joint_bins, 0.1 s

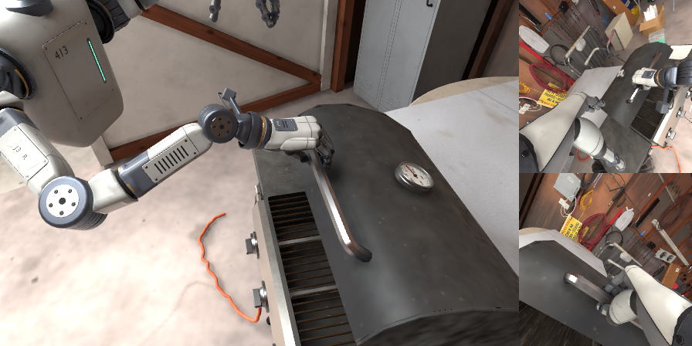R joints 61 26 -55 86 -142 47 -154, 618 -14 316, 38 22 -90, 79 42 44, 2, tips 15 35 123, 20 53 125, 4 51 124, -13 55 121, -27 61 109. L joints 113 38 -67 103 -98 106 -118, 436 108 529, 0 0 -100, -100 0 0, 96, tips 15 12 123, 21 -106 124, 4 -106 125, -13 -107 122, -28 -104 102. Torso joints 754. Camera 702 -538 796, -26 66 -70, 95 31 -6

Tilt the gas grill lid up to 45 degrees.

144 116 124 104 143 132 117 0 128 128 128 128 128 128 128 128 128 128 128 128 128 128 128 129 128 128 127 128 128 128 255 128 128 128 128 128 128 128 128 128 128 128 128 128 128 128 127
